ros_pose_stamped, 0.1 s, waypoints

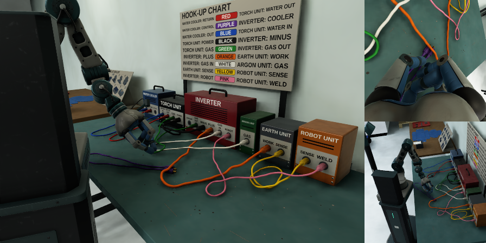R 97 -307 74, -41 -54 -73, -80 60 0, 1, tips 0 -10 158, -12 0 129, 0 10 158, 24 0 97. Base. Camera -663 -192 391, 92 -28 -28, -30 -95 -2
pose: {position: {x: 0.0968, y: -0.3072, z: 0.0743}, orientation: {x: 0.415, y: -0.833, z: 0.164, w: 0.328}}
gripper: {position: 0.0010}
thumb: {thumb_x: 0.0000, thumb_y: -0.0097, thumb_z: 0.1576}
index: {index_x: -0.0121, index_y: 0.0000, index_z: 0.1289}
middle: {middle_x: 0.0000, middle_y: 0.0104, middle_z: 0.1578}
ring: {ring_x: 0.0236, ring_y: 0.0000, ring_z: 0.0969}
base: {forward: 0.0000, left: 0.0000, turn_left: 0.000}

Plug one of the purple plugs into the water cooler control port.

pose: {position: {x: 0.0957, y: -0.3020, z: 0.0645}, orientation: {x: 0.417, y: -0.832, z: 0.165, w: 0.327}}
thumb: {thumb_x: 0.0000, thumb_y: -0.0096, thumb_z: 0.1576}
index: {index_x: -0.0126, index_y: 0.0000, index_z: 0.1273}
middle: {middle_x: 0.0000, middle_y: 0.0102, middle_z: 0.1578}
ring: {ring_x: 0.0240, ring_y: 0.0000, ring_z: 0.0987}
base: {forward: -0.0001, left: 0.0000, turn_left: 0.000}
